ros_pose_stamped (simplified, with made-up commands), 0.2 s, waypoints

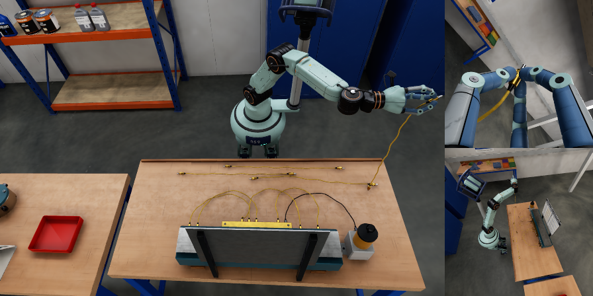R 435 556 587, 4 100 4, 86 -5 50, 9, tips 0 -13 146, 9 4 145, -12 9 147. Base. Camera 1204 -18 1310, -62 -11 -78, -6 99 -10
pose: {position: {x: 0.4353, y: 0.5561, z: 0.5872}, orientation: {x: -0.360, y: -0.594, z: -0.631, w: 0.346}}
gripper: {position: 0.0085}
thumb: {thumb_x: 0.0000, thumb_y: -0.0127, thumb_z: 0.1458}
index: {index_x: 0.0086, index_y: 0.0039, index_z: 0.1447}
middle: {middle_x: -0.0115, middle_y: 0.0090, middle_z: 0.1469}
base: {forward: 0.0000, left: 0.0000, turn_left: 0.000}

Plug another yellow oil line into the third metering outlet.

pose: {position: {x: 0.4352, y: 0.5561, z: 0.5873}, orientation: {x: -0.360, y: -0.594, z: -0.631, w: 0.346}}
gripper: {position: 0.0000}
thumb: {thumb_x: 0.0000, thumb_y: -0.0088, thumb_z: 0.1440}
index: {index_x: 0.0076, index_y: 0.0043, index_z: 0.1444}
middle: {middle_x: -0.0082, middle_y: 0.0043, middle_z: 0.1445}
